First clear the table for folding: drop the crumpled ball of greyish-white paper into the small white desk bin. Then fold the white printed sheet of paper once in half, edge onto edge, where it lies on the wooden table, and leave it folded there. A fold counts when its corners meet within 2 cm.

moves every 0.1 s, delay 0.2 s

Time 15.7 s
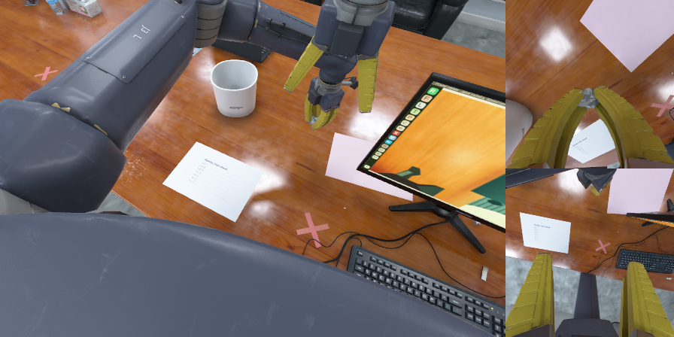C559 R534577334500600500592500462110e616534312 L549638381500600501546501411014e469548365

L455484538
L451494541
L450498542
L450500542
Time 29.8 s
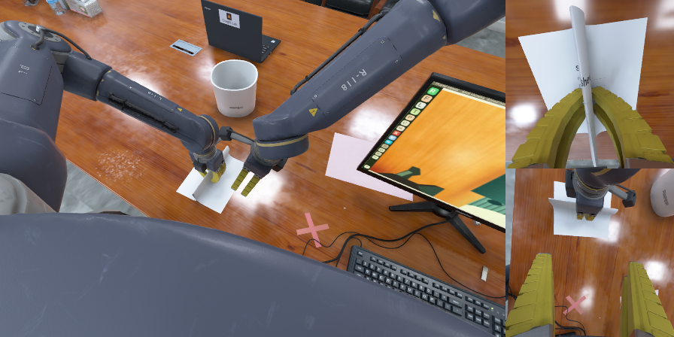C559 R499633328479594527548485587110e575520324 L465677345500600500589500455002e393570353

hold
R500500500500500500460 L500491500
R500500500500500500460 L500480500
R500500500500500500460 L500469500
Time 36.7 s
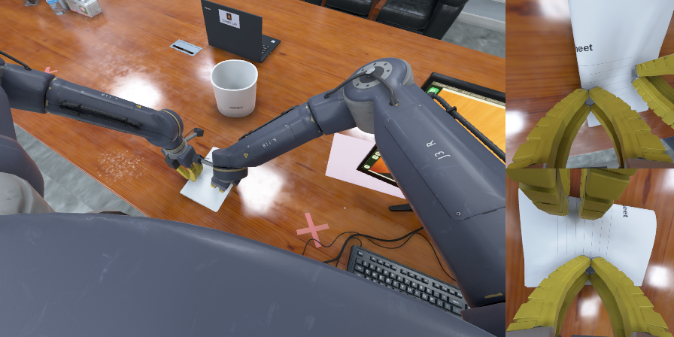C559 R473679341480594527547485587000e555572328 L448679346514599493588485455000e372570337

L500498500
L501488502
L505481510
L512482525
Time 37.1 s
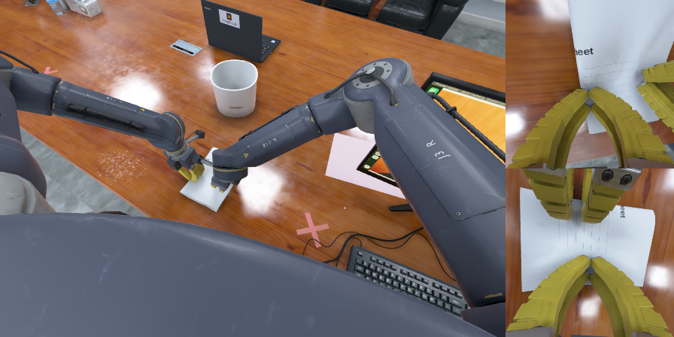C559 R473679341479594527547485587000e555572328 L448680346514599493588485455000e371570337

L516494531
L513508525
L507516513e516506511
L502518505
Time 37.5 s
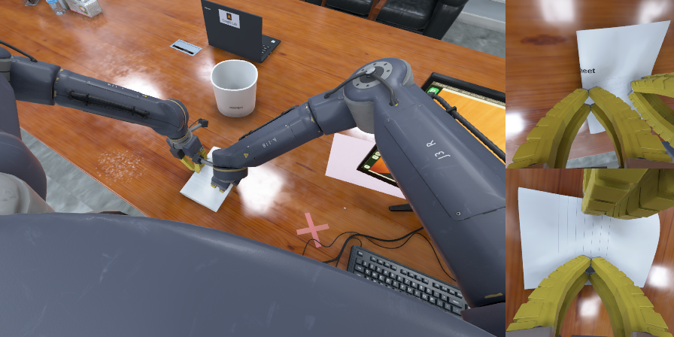C559 R473679341479594527547485587000e555572328 L453675356514599493588485455000e376569342

L501513501
L499507500
L500498500
L500488502
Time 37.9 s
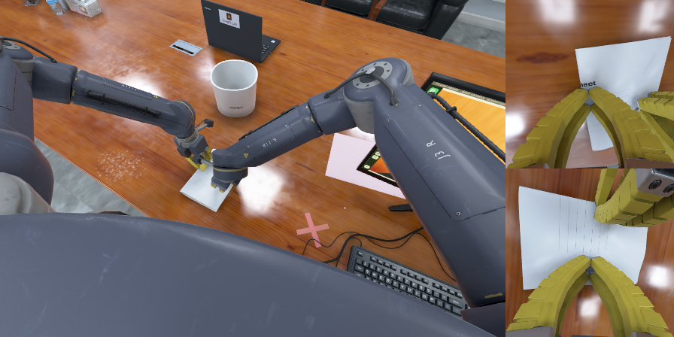C559 R473679341480594527547485587000e555572328 L454680358514599493588485455000e379570344

L505481510
L512483525
L516493531
L513507525
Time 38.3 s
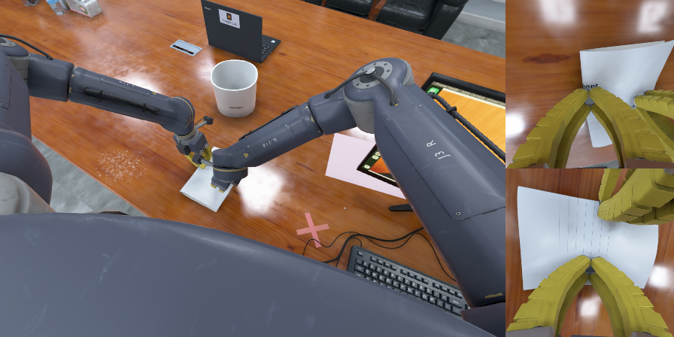C559 R473679341480594527547485587000e555572328 L455675361514599494588485455000e380568345

L507516513
L503519505
L500514501
hold
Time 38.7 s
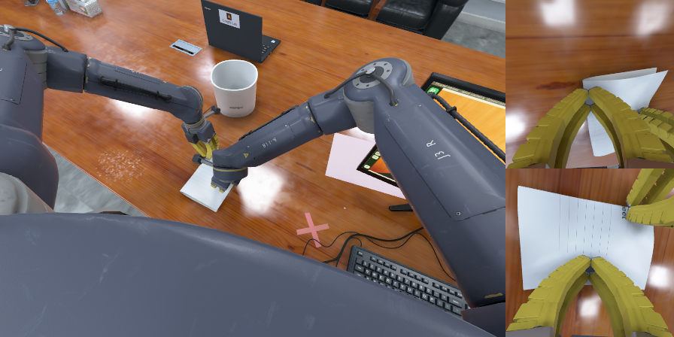C559 R473679341480594527547485587000e555572328 L460678369514599493588485455000e386571348

hold
hold
hold
R500495500500500498500 L500493499
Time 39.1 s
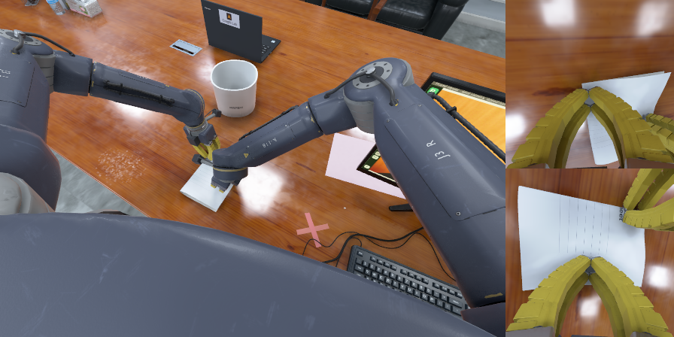C559 R473679341479594527547485587000e555572328 L460680370514599494588485455000e386571349

R500490500500500497500 L500483499500500500510
R500486500500499497500 L497472499500500500507
R501486500499500497500 L493467499500500500519
R500486499499500497500 L485462497
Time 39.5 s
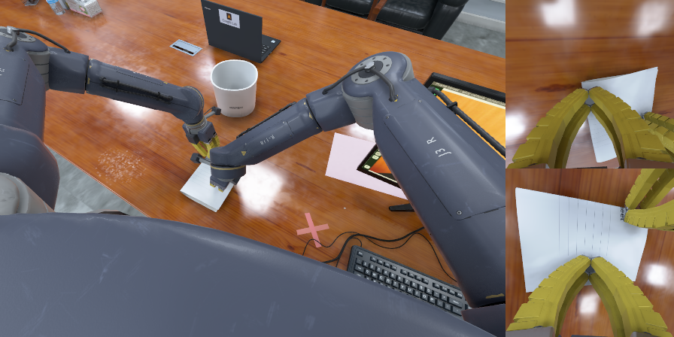C559 R474675341483595527546484587000e553568328 L459672369514599494588485455000e384568348

R498484497499500497510 L477460495499500500533
R497479492500500497500 L473459495e471474480
R497472487500500497522 L473462496499500501520
R496466483 L478469496
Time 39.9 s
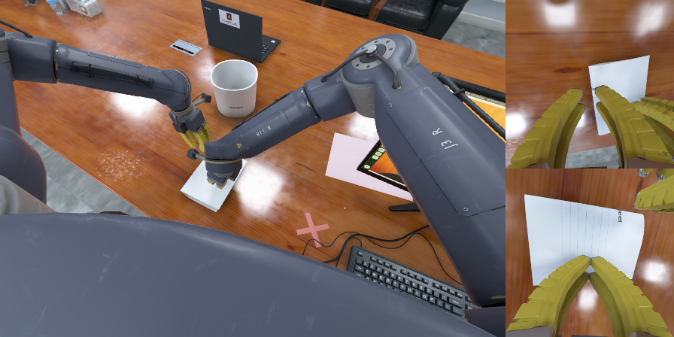C559 R473668339486595526546483587002e551561329 L451658368514599494588485455033e374559341

R494462480499500498520e495470501 L484478497
R494461479499500498500e493470499 L492488498
R494462479499500497506e492469498
R495468483 L500500500500500500500
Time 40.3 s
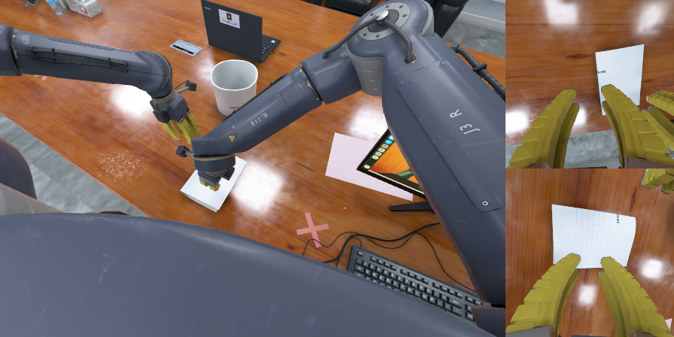C559 R471651331489596526545481587040e548548329 L444648366513599493588485455041e367554335

R496477487
R498488494
hold
hold
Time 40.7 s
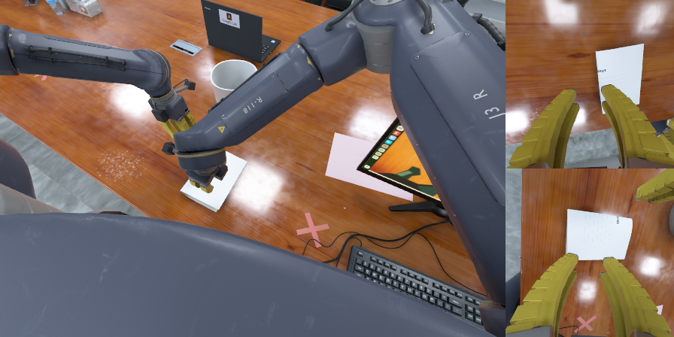C559 R470643326490596526545481587041e546540329 L444648367513599493588485455041e367554335

R500500500
R500501500500500500492 L500500500500500500460
R501509504
R501519508500500500480
R502529511e502527502
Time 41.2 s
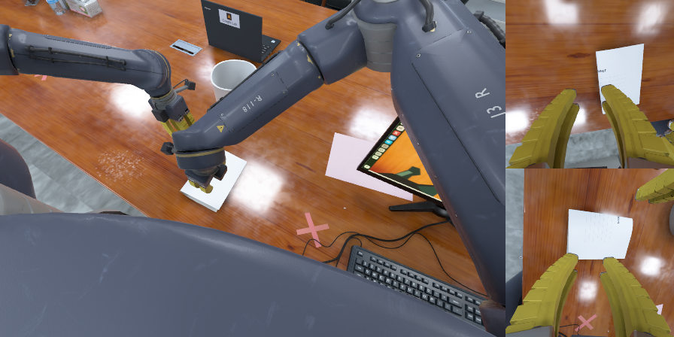C559 R470644326490596526545481587041e546541329 L444648367513599493588485455041e367553335

R502534513500500500475e508540502 L501501500
R503538515e508542501 L506508501500500500512
R503538515500500500489e504535499 L512516503500500500513
R502535513e500528498 L517522504
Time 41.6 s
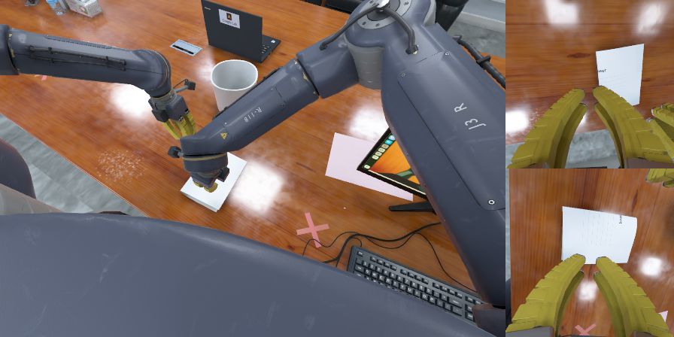C559 R470656331491596525545482587010e548555329 L445649367513599493588485455000e368554336

R502530510e499524498 L520524506500500500508
R502523506e499519498 L522526505
R501518503 L521526505500500500491
R500516501 L517526504
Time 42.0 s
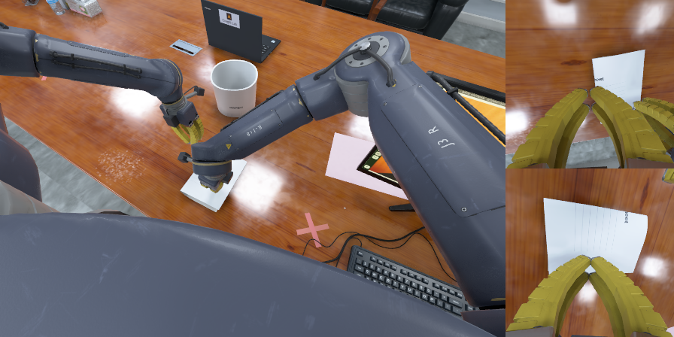C559 R471670336491596525545482587000e548565328 L452658369513599493588485455010e376559343

R500516500 L512525503
R500515500e501516497 L506525502
R500514500e503518497 L502524501
Re503512498 L500523500
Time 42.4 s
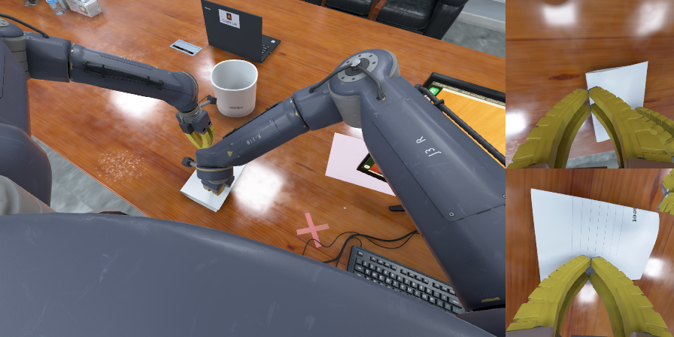C559 R471677336491596525545482587000e547571327 L458670370513599493588485455000e383565348

R500503500 L500522500
L499520500
L499516501
L500509500
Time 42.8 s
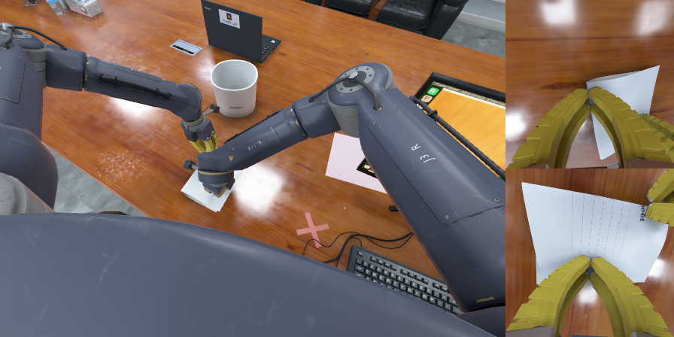C559 R471679337491596525545481587000e548574327 L458678370513599493588485455000e386570348

L500501500
R500501500 L499492498
L497483494
L491481481
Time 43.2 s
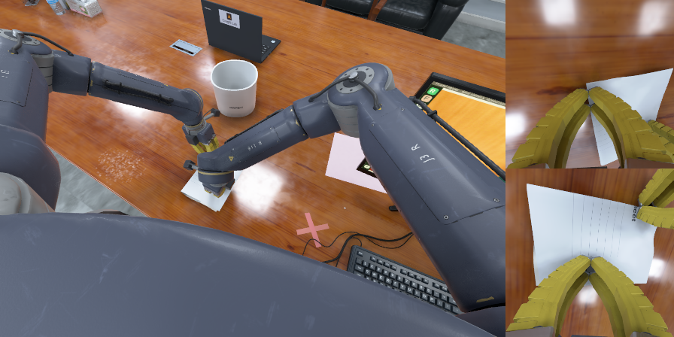C559 R471679337491596525545481587000e548574327 L458680370513599493588485455000e385570348

L484488470
L485502471
L491514482
L497519492
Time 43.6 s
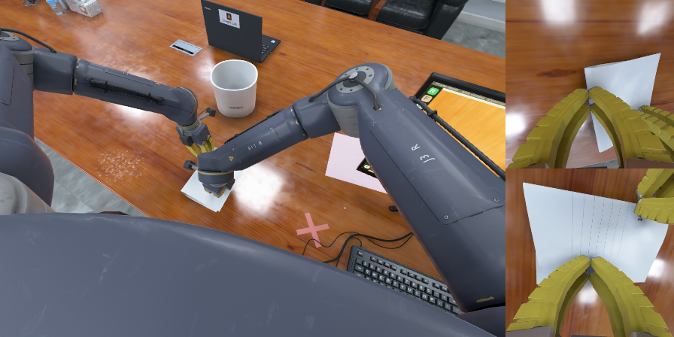C559 R471679337491596525545481587000e548574327 L454674362513599493588485455000e378568343

L499516498e505506502
L500509500
L500501501
L499492499
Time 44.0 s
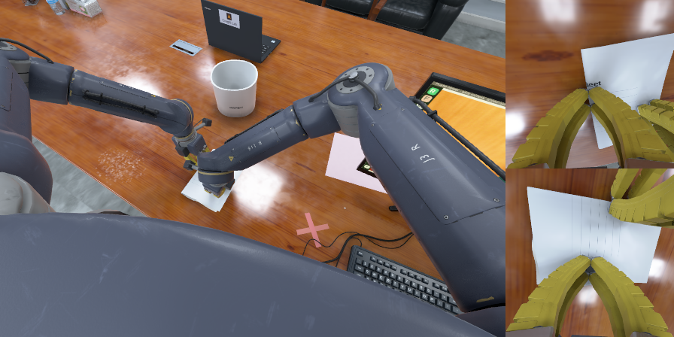C559 R471679337491596525545481587000e548574327 L452680359513599493588485455000e378570343

L497483495
L491481481
L485488470
L485502472
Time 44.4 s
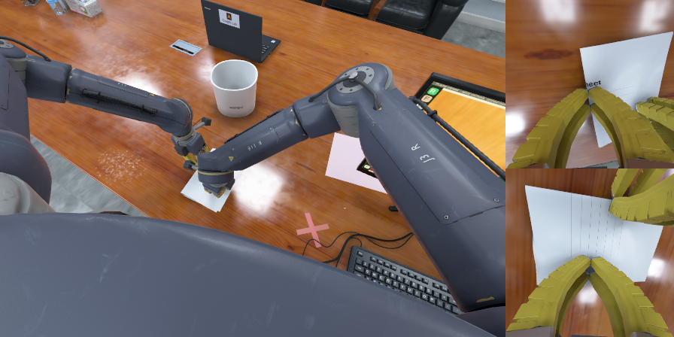C559 R471679336491596525545481587000e548574327 L452676357513599493588485455000e375567341

L491514482
L496519492
L499516497
L500509500
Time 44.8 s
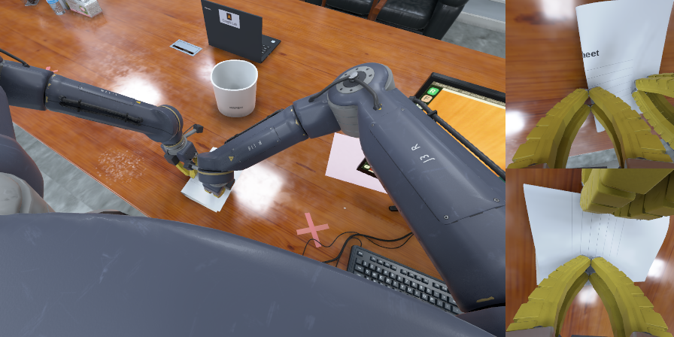C559 R471679336491596525545482587000e548574327 L447678347513599493588485455000e371569337

L500502500
L499492499
L497483495
L491481482
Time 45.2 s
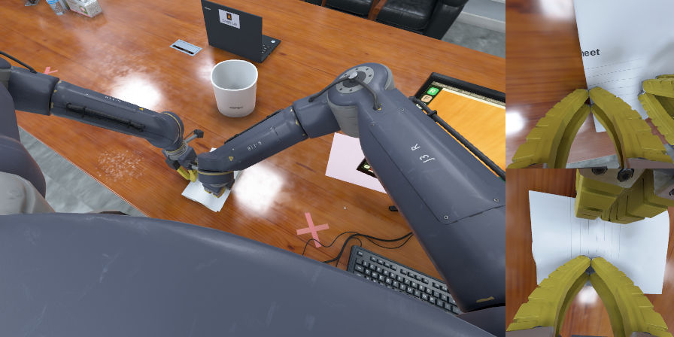C559 R471679336491596525545481587000e548574327 L447680347513599493588485455000e371570337

L484488469
L485502471e485498485
L491514482
L497519493
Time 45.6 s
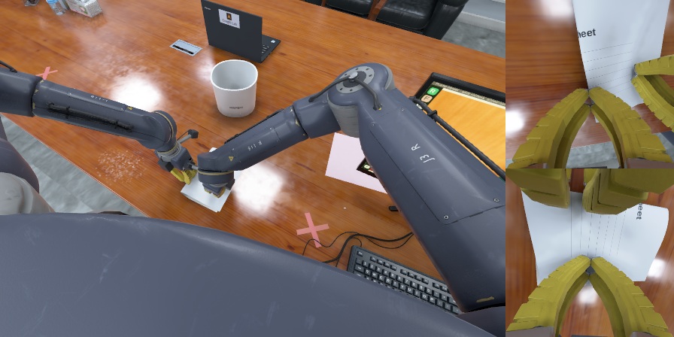C559 R471679337491596525545481587000e548574327 L442674338513599493588485455000e364567330

L499516497
L500509499
hold
hold
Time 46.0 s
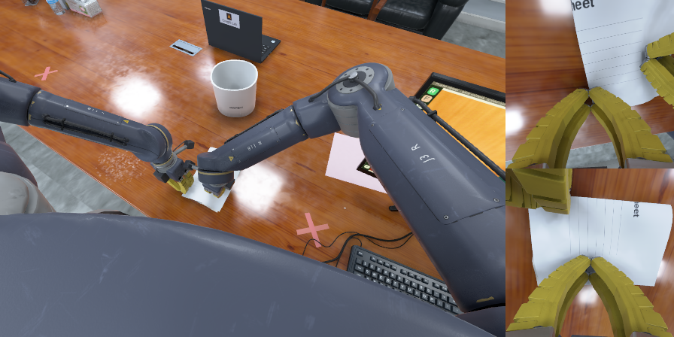C559 R471679336491596525545481587000e548574327 L441680335513599493588485455000e365570331

hold
R500495500 L499493501
R500490500 L499482502500500500510
R500486500 L499472504500500499507
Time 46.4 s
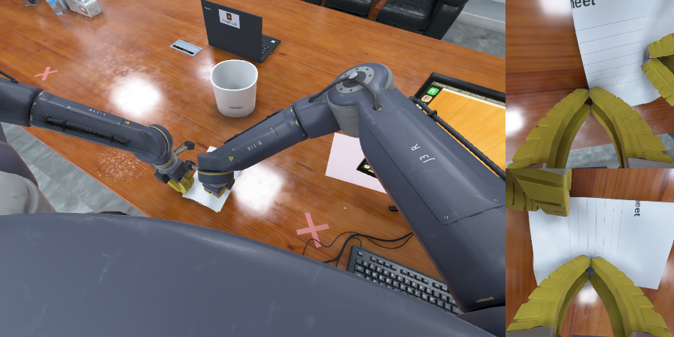C559 R471679336491596525545481587000e548573327 L441680335513599493588485455000e364570330

R500486501 L497467506500500500519
R500486500 L493463515
R500485498500500500510 L490460522500500500521
R500480495 L489459526
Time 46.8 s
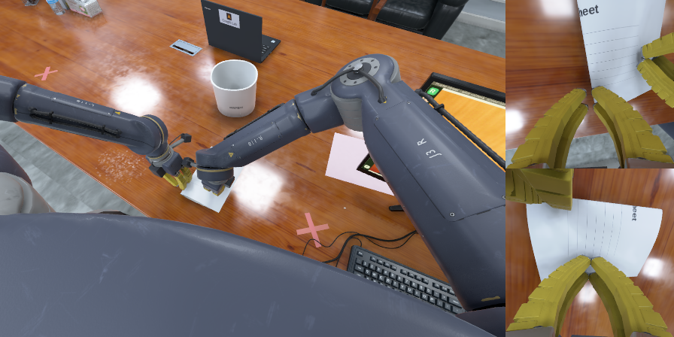C559 R471674336490596525545481587000e549568328 L440669337513599494588485455011e360563326

R499474490500500500521 L489461525499500500518
R498466486e501475503 L491469521
R498461483500500499519e501472502 L493478515
R498459482 L496489508
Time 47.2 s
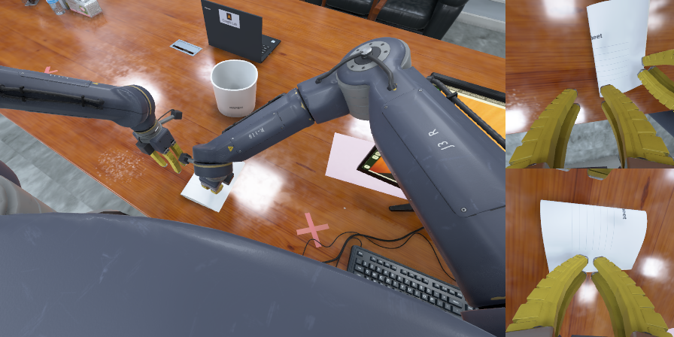C559 R471664334490596526545481587021e549560329 L435652347514599493588485455041e355556321

R498460483499500500507 L499496503
R498467486
R499476490
R499488494
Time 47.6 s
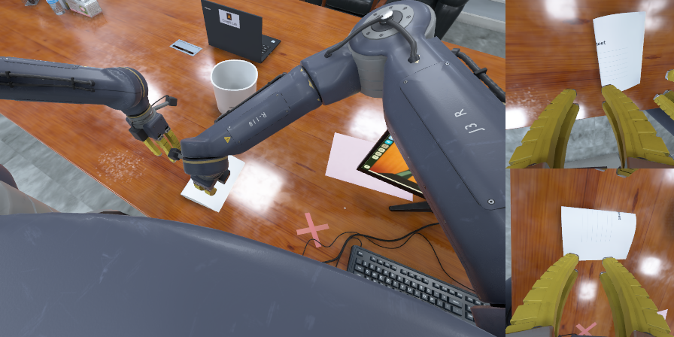C559 R470646326490596526545481587041e549548329 L434648350514599493588485455041e354555320

hold
R500500500
R500500500
hold
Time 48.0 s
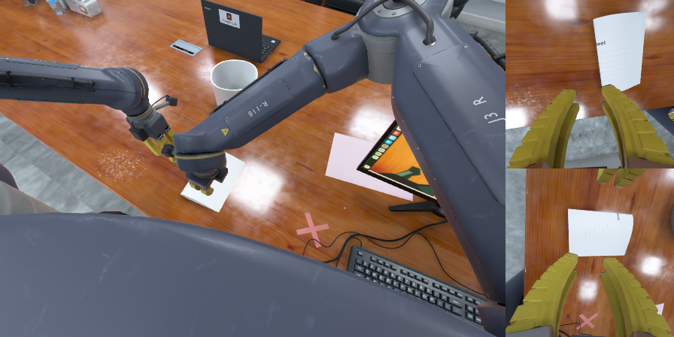C559 R470643324491596525545482587041e549546329 L434648350513599493588485455041e354555320

hold
hold
hold
hold
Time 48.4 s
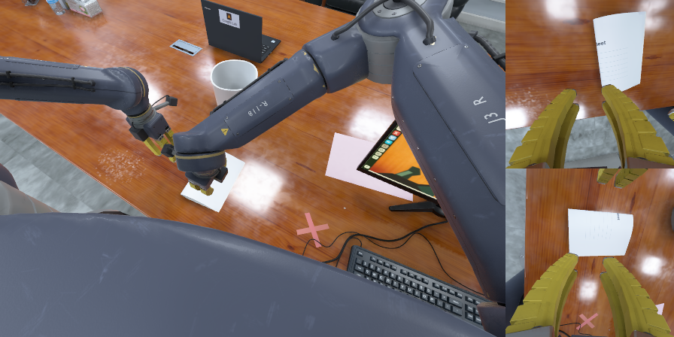C559 R470643324491596525545482587041e549546329 L434648350513599493588485455041e354555320

hold
hold
hold
hold
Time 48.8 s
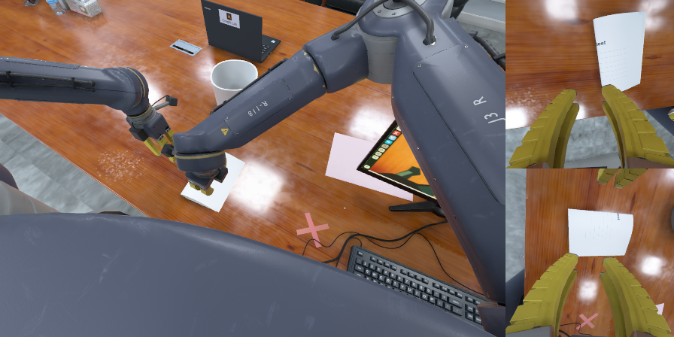C559 R470643324491596525545482587041e549546329 L434648350513599493588485455041e354555320

done
